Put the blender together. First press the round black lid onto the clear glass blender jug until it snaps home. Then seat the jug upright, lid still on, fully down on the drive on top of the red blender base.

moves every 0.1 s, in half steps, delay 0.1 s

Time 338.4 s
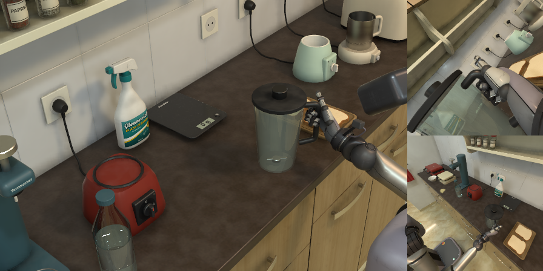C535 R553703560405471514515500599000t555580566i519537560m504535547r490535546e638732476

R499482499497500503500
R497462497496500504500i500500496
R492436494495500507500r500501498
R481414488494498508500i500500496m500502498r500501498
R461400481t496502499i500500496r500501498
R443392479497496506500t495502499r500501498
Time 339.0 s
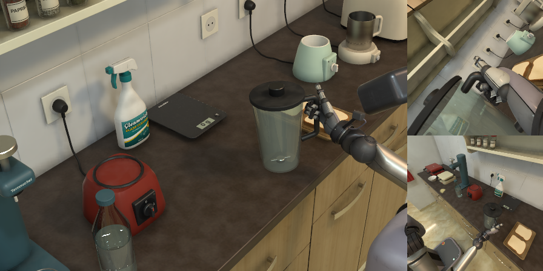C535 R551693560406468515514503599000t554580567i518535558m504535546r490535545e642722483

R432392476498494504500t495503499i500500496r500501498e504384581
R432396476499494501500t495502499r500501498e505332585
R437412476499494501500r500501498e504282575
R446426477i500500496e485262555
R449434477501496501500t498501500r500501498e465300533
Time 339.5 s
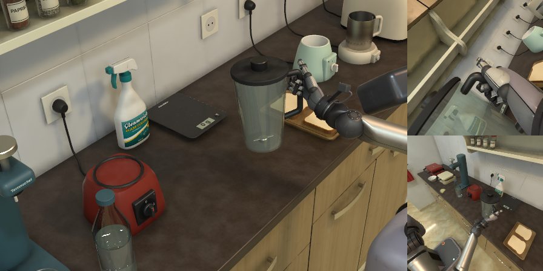C535 R537673556406467511510505599000t547583565i518534556m504535545r490534544e643686500

R439438475501494501500e448350521
R419436468499492501500i501500496e429380517
R401442463499492501500r500501498
R386452459499492501500
R380466455499492501500i500501496
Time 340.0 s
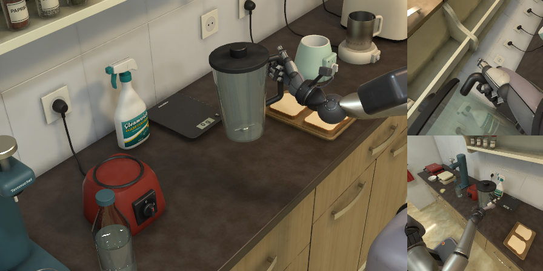C535 R524661551406467507506504600000t546584566i519533554m504535545r490534543e632662503

R379480454499490501500r500501498
R379488454499490501500
R379492454499490501500i500500496
R379492454499490501500
R379492454499492501500r500502498
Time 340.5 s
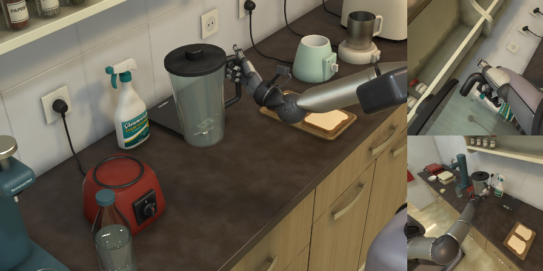C535 R495658542406467500498504600000t545584566i518532552m504535544r490534542e601648504

R382492454499492501500
R382492454499492501500
R383494456499492501500
R384496457499492501500r500501498
R394502459500494500500
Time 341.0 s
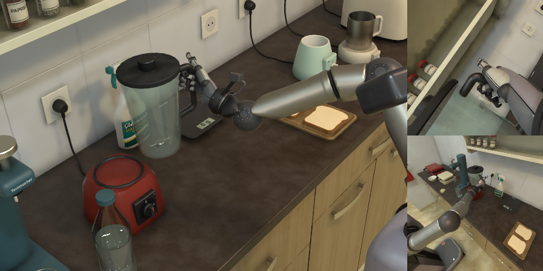C535 R468657533406467493491504600000t545584566i518532552m504534544r490534541e577649500

R409510464
R429516470
R450516478499500501500
R468510486
hold
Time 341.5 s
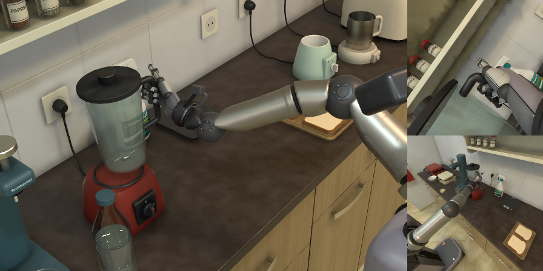C535 R451661526406467491489504599000t545584566i518532552m504534544r490534541e562655494

hold
hold
hold
hold
R502494496
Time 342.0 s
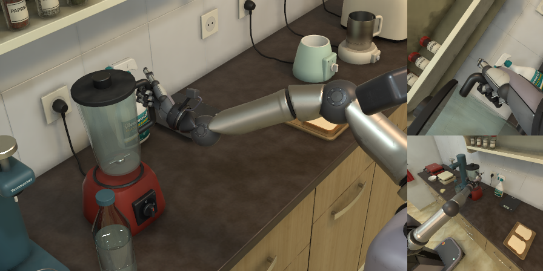C535 R449662526406467491489504599000t545584566i518532551m504534544r490534541e562655494

hold
R504492496
hold
hold
hold
hold
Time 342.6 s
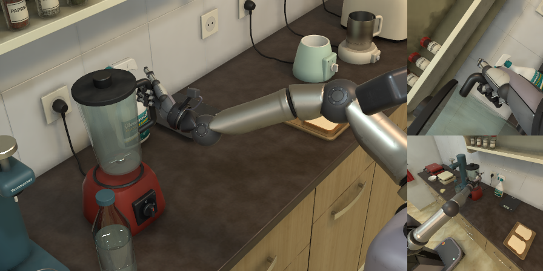C535 R450661526406467491489504599000t545584566i518532551m504534544r490534541e562655494

R500508500497500506500
R500518503497500508500
R498528504497500508500
R498530504497500508500
R499526501
R500520497
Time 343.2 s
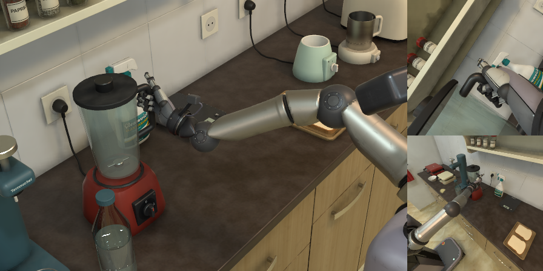C535 R449667528408463491489505599000t545584566i518532551m504534544r490534541e560660495

R500514497
R502514496
hold
R502502496
hold
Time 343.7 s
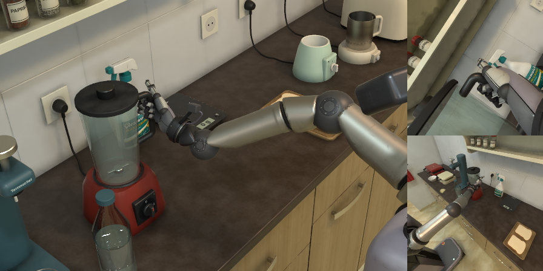C535 R449670528408462491489505599000t545584566i518532551m504534544r490534541e559662495

hold
hold
R500500497500500500500t501499500i500501501m500501502r500500502
Rt504498501i500506518m500501520r501500519
Rt507497501i500524533m500516540r500513539
Rt507497501i501532532m500533545r499529543
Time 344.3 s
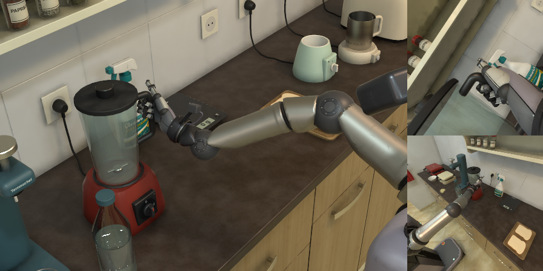C535 R450671528408462491488504599000t549583566i518535568m504534561r491532558e559662495

R500500497t506498501i501537521m500534532r498531530
Ri501520507m500523513r499520511
Rt501499500m500512503r500510503
Rm500506501r500506501
R508500503i500499500
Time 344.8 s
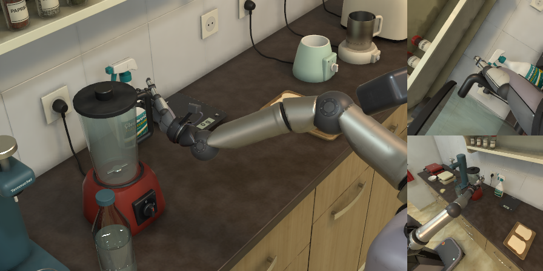C535 R449671528408462491489505599000t554581567i519568588m504569593r489563588e559662495

R522502512
R541502527
R562502541
R576498553
R584498559
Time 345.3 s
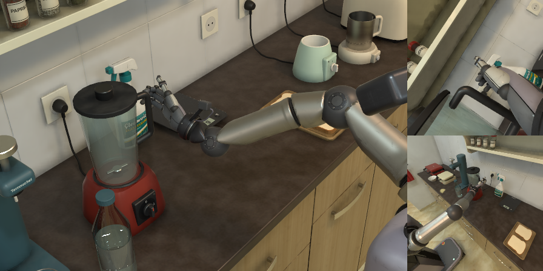C535 R459672534408462491489505599000t554580567i519567588m504571594r489566588e567660500

R585498560
R584498559
R572498551
R556498541
R536498524
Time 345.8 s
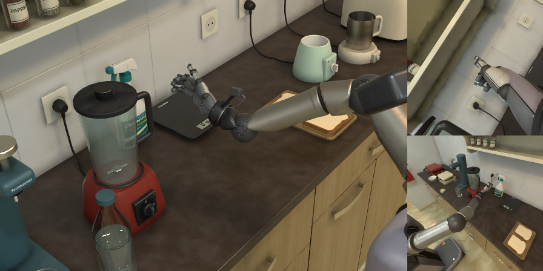C535 R475672546408462491489505599000t554580567i519567588m504571594r489566588e581659506

R519496512
hold
hold
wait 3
R499500496
hold
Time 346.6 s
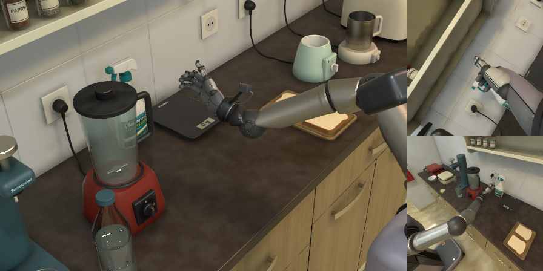C535 R478672548408462491489505599000t554580567i519567588m504571594r489566588e583659507

hold
hold
hold
hold
hold
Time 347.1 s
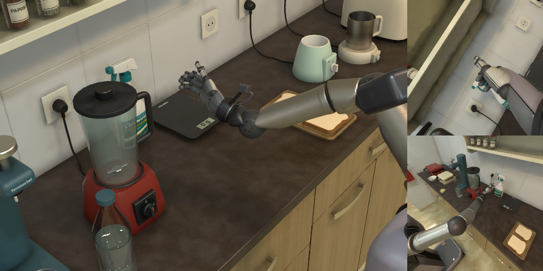C535 R478672548408462491489505599000t554580567i519567588m504571594r489566588e583659507

hold
hold
hold
hold
hold
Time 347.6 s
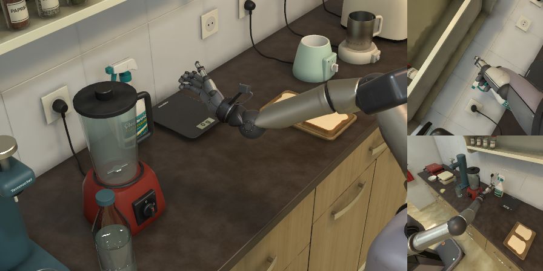C535 R478672548408462491489505599000t554580567i519567588m504571594r489566588e583659507

done
